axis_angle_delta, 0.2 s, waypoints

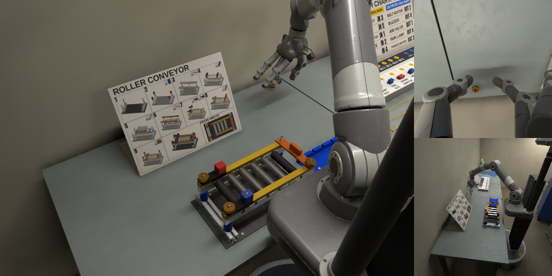R 636 -332 918, 4 5 -100, 8 100 5, 42, tips 0 -34 176, 30 124 157, 0 31 178, -30 124 157. Base. Camera -180 523 1635, 64 -38 -67, -52 -85 -1

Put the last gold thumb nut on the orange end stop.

position: 3.0 -0.8 -1.5; rotation: -0.36 -0.43 0.83 2.4; thumb: 0.0 0.0 0.0; index: 0.0 0.0 0.1; middle: 0.0 0.0 0.0; ring: 0.0 -0.1 0.1
base: 0.0 0.0 0.0
